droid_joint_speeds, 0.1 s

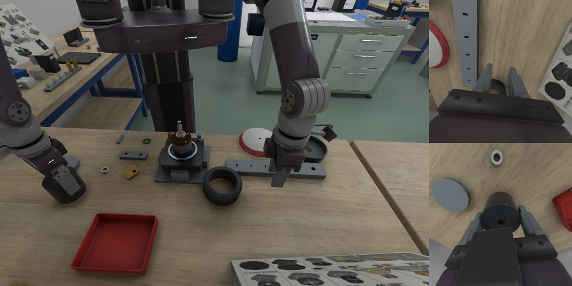R joints 24 51 35 75 1 19 -157, 433 -353 60, 0 0 -100, 73 68 0, 77. L joints -1 73 14 45 0 48 -110, 601 180 96, 0 0 -100, 93 -35 0, 36. Torso joints 881. Base. Camera 851 -71 499, -69 23 -68, 30 95 2

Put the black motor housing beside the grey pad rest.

[0.00, 0.03, 0.00, -0.02, 0.00, 0.00, 0.00, 0.29, 0.00, 0.00, 0.00, 0.00, 0.00, 0.00, 0.00, 0.62, 0.000, 0.000, 0.000, 0.00]
